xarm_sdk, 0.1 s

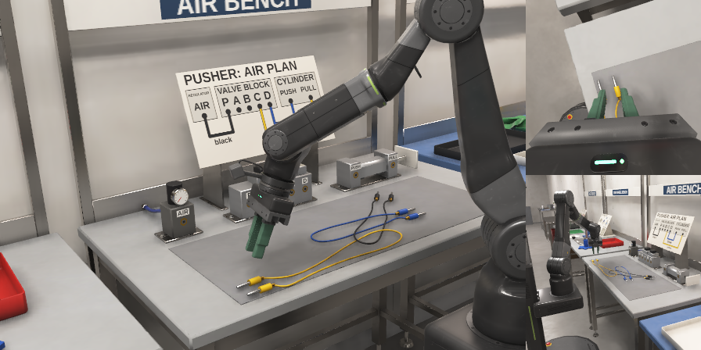R 403 356 82, 7 37 -93, 98 -20 0, 26. Base. Camera -533 928 583, 80 -51 -30, -55 -83 -5
arm.set_servo_cartesian([403.1, 356.0, 82.2, -179.7, -21.9, 78.6])
arm.set_gripper_position(199)
base.move(0.0, 0.0, 0.0)

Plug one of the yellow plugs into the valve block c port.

arm.set_servo_cartesian([408.8, 353.7, 64.6, -179.9, -20.6, 87.5])
